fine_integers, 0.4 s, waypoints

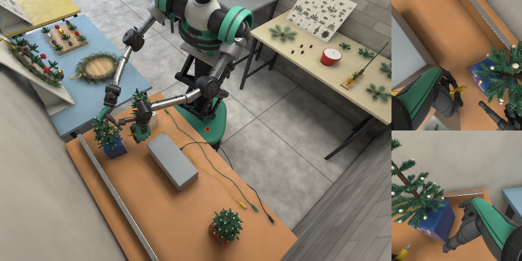R 724 -59 836, 30 70 -65, 92 -40 -1, 72, tips 15 -12 123, 16 105 124, 6 44 74, -10 40 66, -22 39 60. L 655 50 850, 6 -71 -70, -34 -68 65, 1, tips 18 -35 106, 19 -56 108, 7 -46 62, -10 -43 56, -22 -42 51. Base. Camera 890 621 1776, -42 -31 -85, -62 78 2
72398,-5852,83645,-20938,-13630,-9524,7186,1510,-1226,12300,1553,10549,12380,589,4370,7416,-1015,3973,6611,-2167,3858,5966,65500,4988,85028,23346,-3784,2408,115,1797,-3458,10603,1888,-5581,10791,671,-4565,6209,-972,-4334,5565,-2231,-4236,5098,0,0,0

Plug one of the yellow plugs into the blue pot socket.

73581,-3135,83722,-20971,-13596,-9665,7200,1493,-1193,12310,1572,10563,12423,591,4404,7469,-1020,4004,6563,-2076,3868,5920,66227,4565,81123,22789,-1891,2746,29,1896,-4658,10002,2088,-4382,10091,674,-4568,6202,-979,-4342,5549,-2128,-4236,4997,10,-3,-3
